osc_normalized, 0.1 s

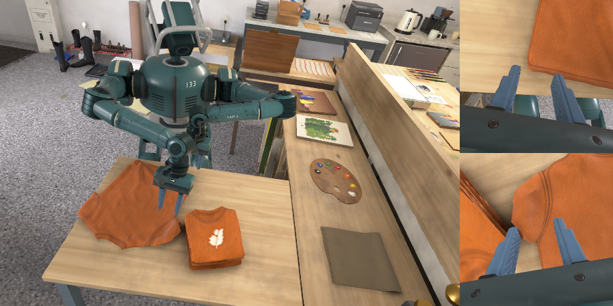R 566 -2 102, 25 -15 -95, -32 -95 7, 42. L 345 74 91, -1 -5 -100, -32 -95 5, 39. Base. Camera 1180 35 802, -78 16 -61, 11 99 12

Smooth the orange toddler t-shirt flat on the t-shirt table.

[0.029, 0.016, -0.006, 0.001, -0.002, -0.043, 0.23, -0.006, -0.004, -0.004, 0.002, -0.002, -0.050, 0.29, 0.000, 0.000, 0.000]
